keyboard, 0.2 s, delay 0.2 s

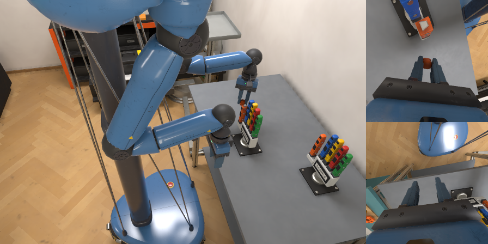R 126 781 568, 0 100 0, -21 0 98, 43. L 295 833 948, -7 98 -19, -93 0 36, 22. Base. Camera 1770, 1 72 70, 100 -1 0

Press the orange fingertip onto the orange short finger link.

L> a3 r21 s11 q9 x22
